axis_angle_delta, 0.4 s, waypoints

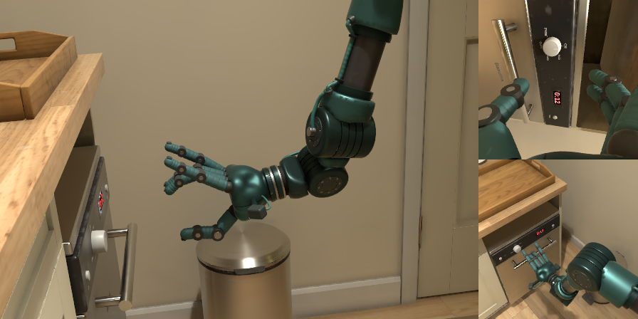R 92 -796 689, 0 -98 -19, -1 -19 98, 72, tips 0 -46 144, 35 100 132, 12 44 147, -12 45 147, -35 102 129. Camera 1041 -790 1113, -94 10 -34, 12 99 -6

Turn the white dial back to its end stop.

position: 0.0 1.2 0.7; rotation: 0.99 0.10 0.04 1.3; gripper: 8.6; thumb: 0.0 -0.8 0.0; index: 0.0 0.3 -0.3; middle: 0.0 0.7 0.0; ring: 0.0 0.7 0.0; little: 0.0 0.0 0.0
